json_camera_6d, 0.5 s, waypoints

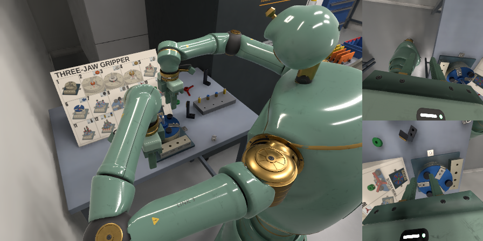R -41 -68 902, 0 74 67, 55 56 -62, 33. L -90 112 665, 0 75 66, -38 -61 70, 38. Base. Camera 685, 0 -75 -67
{"right": {"position": [-0.041, -0.068, 0.902], "rotation": [0.832, -0.371, 0.413, 0.555, 0.558, -0.617], "gripper": 0.033}, "left": {"position": [-0.090, 0.112, 0.665], "rotation": [-0.927, 0.248, -0.282, -0.376, -0.609, 0.698], "gripper": 0.038}, "base": [0.000, 0.000, 0.000]}

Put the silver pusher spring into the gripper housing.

{"right": {"position": [0.006, -0.209, 1.003], "rotation": [0.833, -0.371, 0.411, 0.553, 0.559, -0.618], "gripper": 0.033}, "left": {"position": [0.044, 0.048, 0.784], "rotation": [-0.927, 0.250, -0.279, -0.375, -0.610, 0.698], "gripper": 0.038}, "base": [0.000, 0.000, 0.000]}
